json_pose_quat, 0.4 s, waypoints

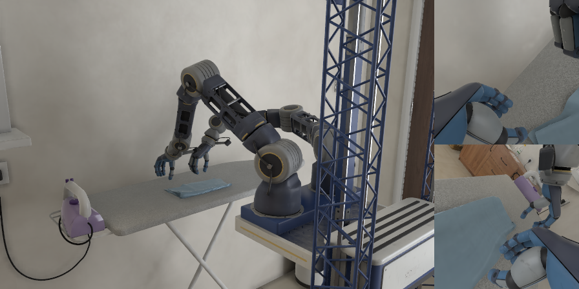R 772 10 936, 0 0 -100, 0 100 0, 28, tips 12 19 104, 18 60 105, 3 60 105, -11 60 103. L 792 169 944, 10 1 -99, -99 -8 -10, 36, tips 13 -15 105, 17 -63 106, 3 -64 105, -10 -64 102. Camera -619 1012 1498, 76 -60 -25, -62 -79 0
{"right": {"position": [0.772, 0.010, 0.936], "rotation": [0.001, 0.001, -1.000, 0.000], "gripper": 0.028, "thumb": [0.012, 0.019, 0.104], "index": [0.018, 0.060, 0.105], "middle": [0.003, 0.060, 0.105], "ring": [-0.011, 0.060, 0.103]}, "left": {"position": [0.792, 0.169, 0.944], "rotation": [0.038, -0.734, 0.677, -0.035], "gripper": 0.036, "thumb": [0.013, -0.015, 0.105], "index": [0.017, -0.063, 0.106], "middle": [0.003, -0.064, 0.105], "ring": [-0.010, -0.064, 0.102]}}

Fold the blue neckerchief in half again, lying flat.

{"right": {"position": [0.786, 0.018, 0.914], "rotation": [-0.027, 0.001, -0.999, 0.029], "gripper": 0.040, "thumb": [0.012, 0.013, 0.104], "index": [0.018, 0.066, 0.105], "middle": [0.003, 0.066, 0.105], "ring": [-0.011, 0.066, 0.103]}, "left": {"index": [0.017, -0.064, 0.106]}}
